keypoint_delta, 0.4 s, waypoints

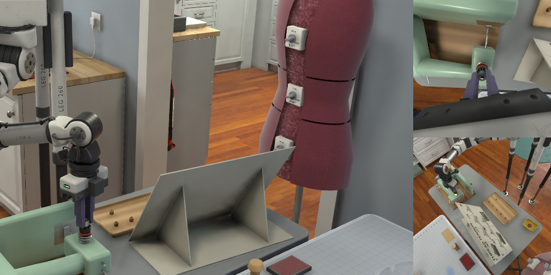R -232 733 1291, 0 100 0, 52 0 85, 17. Base. Camera 901, 3 37 93, 100 -7 0

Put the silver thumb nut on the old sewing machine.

R500501500488500524512500477 B500500500
